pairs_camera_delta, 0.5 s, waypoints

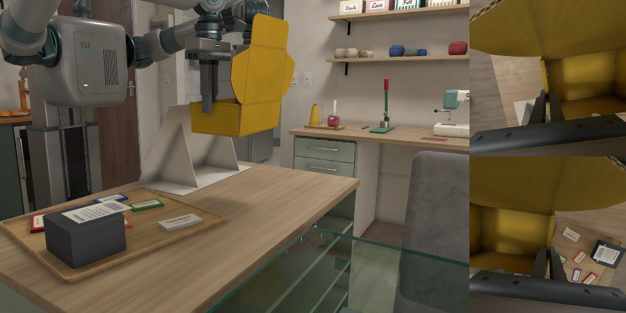R -65 -123 929, -1 98 22, -53 18 -83, 9. L 56 -162 1110, -1 98 22, -53 18 -83, 9. Base. Camera 345, 0 -98 -21

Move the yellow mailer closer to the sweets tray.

R: position x=+3 y=+155 z=+34 rotation rx=-0.7 ry=-0.6 rz=-0.4 grip=-3 | L: position x=+5 y=+155 z=+33 rotation rx=-0.4 ry=-0.3 rz=-0.3 grip=-3 | base forward=+0 left=+0 turn_left=+0.0
